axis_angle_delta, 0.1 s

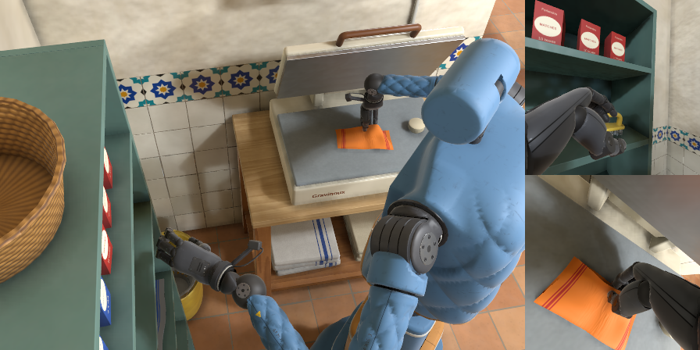R 410 -464 32, -32 35 -88, 44 -77 -46, 0, tips 24 57 115, 26 71 127, 6 62 125, -14 60 121. L 465 421 398, 77 -38 -52, -64 -54 -55, 43, tips 17 -17 123, 26 -76 125, 6 -76 125, -15 -76 121. Camera -81 843 1431, 38 -51 -77, -82 -58 -1

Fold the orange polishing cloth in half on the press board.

right position: -0.1 0.0 -0.2; rotation: 0.60 -0.80 0.00 4.2; thumb: 0.3 1.2 -0.9; index: -0.1 -1.1 -0.2; middle: 0.0 0.0 0.0; ring: 0.0 0.0 0.0
left position: 0.0 0.0 0.0; gripper: 4.2; thumb: 0.0 0.1 0.0; index: 0.0 0.0 0.0; middle: 0.0 0.0 0.0; ring: 0.0 0.0 0.0
